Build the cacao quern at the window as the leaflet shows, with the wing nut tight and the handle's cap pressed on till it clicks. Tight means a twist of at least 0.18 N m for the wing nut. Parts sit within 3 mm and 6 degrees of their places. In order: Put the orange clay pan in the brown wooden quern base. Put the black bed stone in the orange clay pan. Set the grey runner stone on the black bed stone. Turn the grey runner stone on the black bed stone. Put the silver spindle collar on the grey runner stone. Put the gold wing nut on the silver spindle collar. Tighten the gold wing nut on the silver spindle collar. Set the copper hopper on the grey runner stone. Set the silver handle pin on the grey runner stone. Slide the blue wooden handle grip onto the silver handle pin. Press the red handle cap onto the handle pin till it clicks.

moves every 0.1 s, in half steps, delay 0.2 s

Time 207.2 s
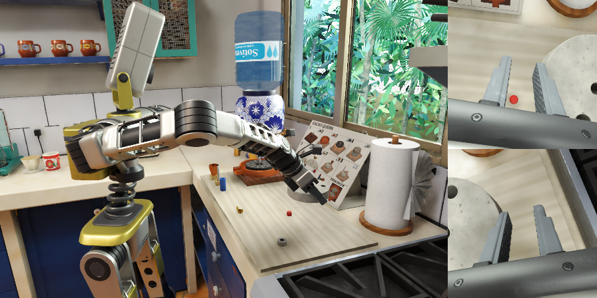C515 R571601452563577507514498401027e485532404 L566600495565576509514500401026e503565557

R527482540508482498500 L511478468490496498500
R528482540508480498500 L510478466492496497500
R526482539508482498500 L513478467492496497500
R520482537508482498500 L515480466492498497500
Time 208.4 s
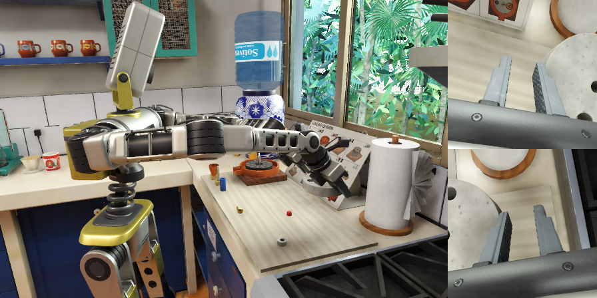C515 R586597453561577519532498405027e489542410 L573595494562576520532500405026e505562546

B500500502
B500500504
B500500506
B500500507
B500500509
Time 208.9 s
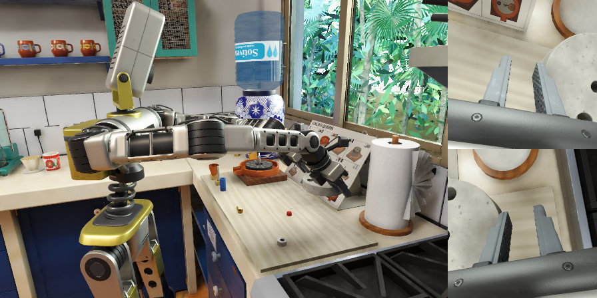C515 R587597454561577519532498405027e490542411 L573595495562576521532500405026e505562547

B500500510
B500500511
B500500512
B500500514
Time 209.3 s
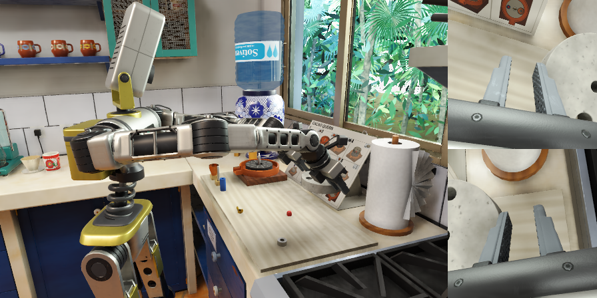C515 R588597459560577521535498406027e492542413 L572595500561576522535500406026e503562550

B500500515
B500500515
B500500516
B500500516
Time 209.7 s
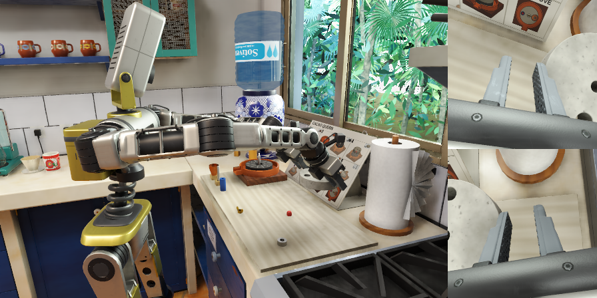C515 R589597467559577523539498408027e495542416 L572595507560576525539500408026e501562553

B500500517
B500500517
B500500517
B500500517
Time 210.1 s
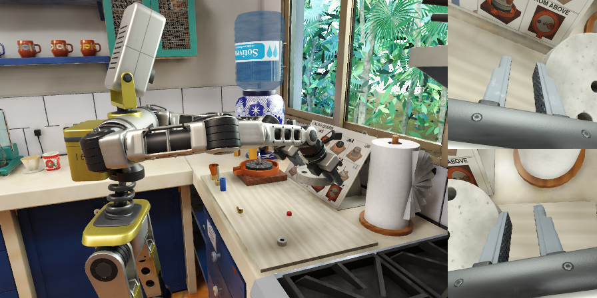C515 R589597476558577527544498410027e498542421 L570595515559576528544500410026e497562558

B500500517
B500500516
B500500516
B500500515
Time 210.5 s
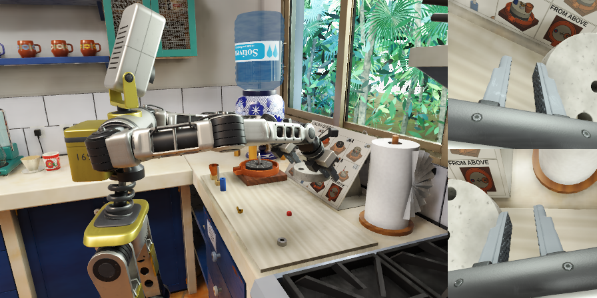C515 R589597485556577530548498413027e501542425 L568595523557576531548499413026e493562562

B500500514
B500500513
B500500512
B500500511
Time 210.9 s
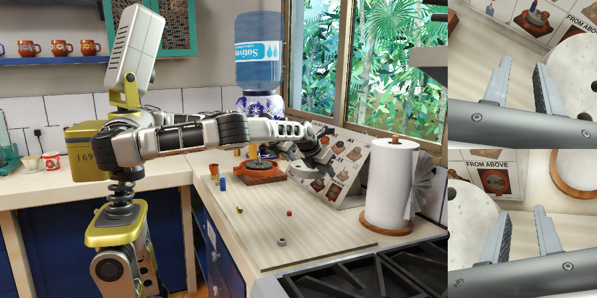C515 R589597493555577532552498415027e504542429 L567595531556576534552499415026e489562566

B500500510
B500500509
B500500507
B500500505
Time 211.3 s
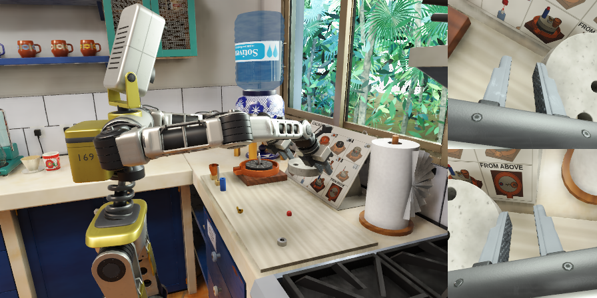C515 R589597499554577534555498417027e506542433 L565595536554576536555500417026e486562568

B500500503
hold
B500500501
B500500502
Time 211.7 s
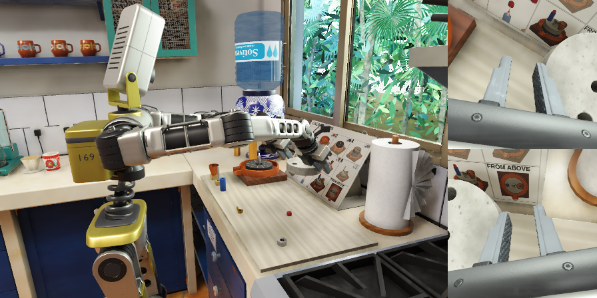C515 R589597502554577535556498417027e507542434 L564595538554576536556500417026e485562570

B500500503
B500500504
B500500506
B500500508
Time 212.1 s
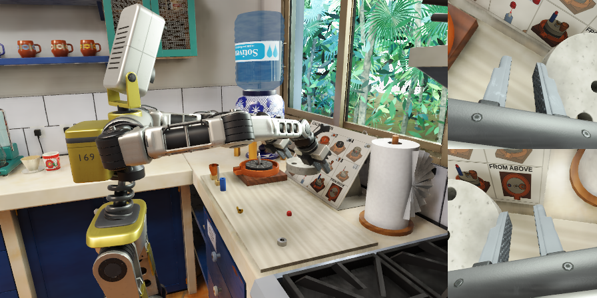C515 R589597503553577535557498418027e507542435 L564595539554576537557500418026e485562570

B500500510
B500500511
B500500512
B500500513
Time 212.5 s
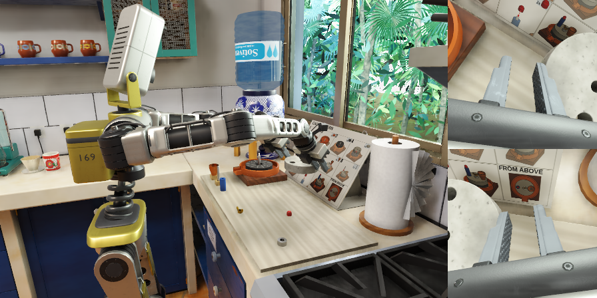C515 R588597508552577536559498419027e508542437 L562595543553576538559500419026e483562572

B500500514
B500500514
B500500515
B500500516
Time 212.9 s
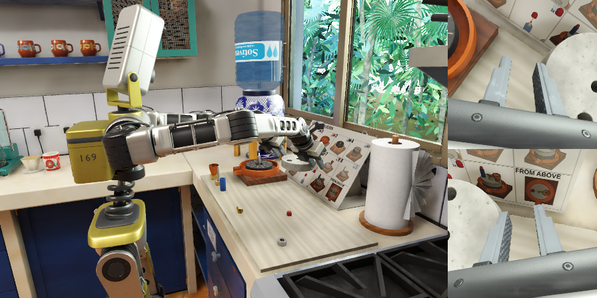C515 R587597515551577539562498422027e510542441 L560595549551576540562500422026e479562574

B500500517
B500500517
B500500517
B500500517
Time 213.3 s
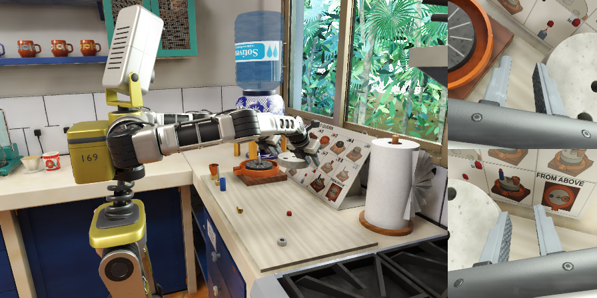C515 R585597524549577541566498425027e512542446 L556595556549576543566500425026e474562578

B500500517
B500500517
B500500516
B500500515
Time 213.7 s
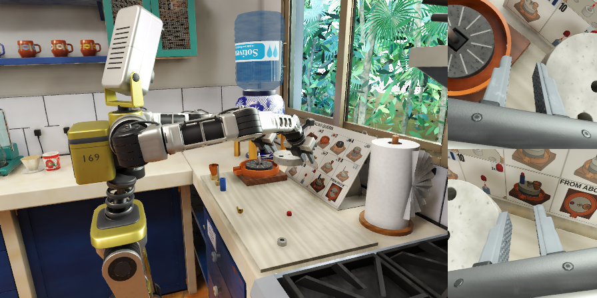C515 R583597533547577544570498429027e514542451 L552595564547576545570499429026e469562581

B500500515
B500500514
B500500513
B500500511
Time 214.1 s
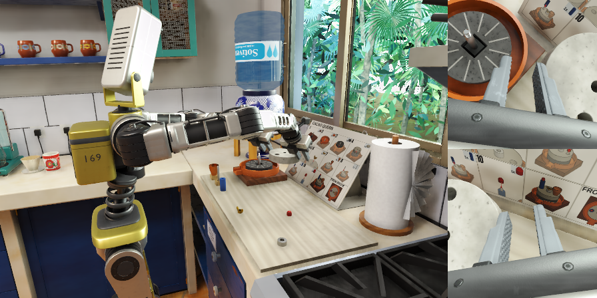C515 R580597541544577546573498432027e516542456 L549595570544576547573500432026e465562583

B500500510
B500500509
B500500507
B500500506
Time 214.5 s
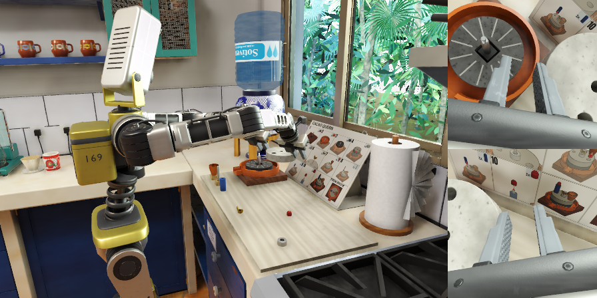C515 R578597547543577547576498435027e517542460 L546595575543576549576500435026e461562585

B500500504
L514488475 B500500503
B500500502
B500500511
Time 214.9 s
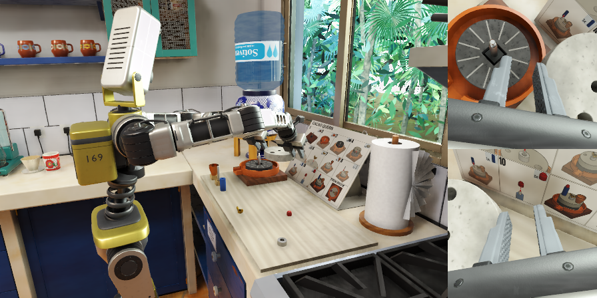C515 R577597549542577548577498436027e517542462 L544595577542576550577500436026e459562586

B500500528
R468488529 L513484480 B500500544
R467488532 B500500552
R467490528 B500500549
